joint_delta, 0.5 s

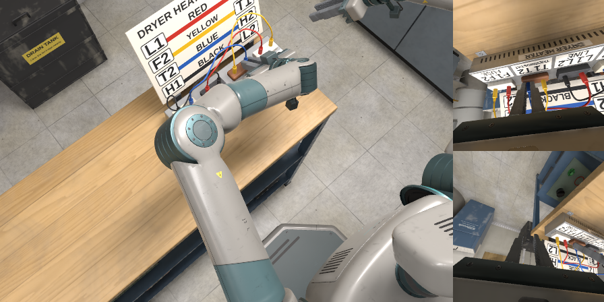R joints 124 83 -119 115 -95 53 -163, 612 -463 133, 61 20 -76, -31 95 1, 27. L joints 108 -12 -111 92 -121 73 -72, 646 -222 87, 72 -10 -69, 14 99 0, 11. Torso joints 629. Base. Camera 248 229 1008, 25 -23 -94, -68 -73 0

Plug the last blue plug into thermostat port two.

R501501500502499501501500 L500502501503500499501514 B500500500
